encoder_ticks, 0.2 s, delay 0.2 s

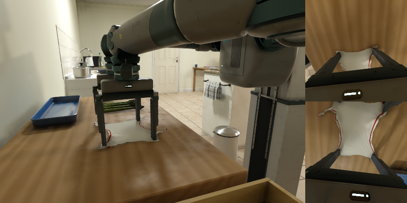R joints 93 0 -100 80 -85 80 -24, 597 111 13, 0 0 -100, 98 22 0, 127. L joints 90 51 -96 112 87 -84 -18, 557 273 13, 0 0 -100, 98 19 0, 127. Torso joints 677. Base. Camera 539 742 235, -10 -96 -24, -99 11 -2
3104,2053,905,2959,1078,2959,1779,127,3068,2628,958,3328,3042,1090,1849,127,677,0,0,2048

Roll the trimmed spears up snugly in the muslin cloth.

3101,2053,902,2958,1075,2957,1781,128,3064,2645,955,3328,3038,1090,1831,128,677,0,0,2048
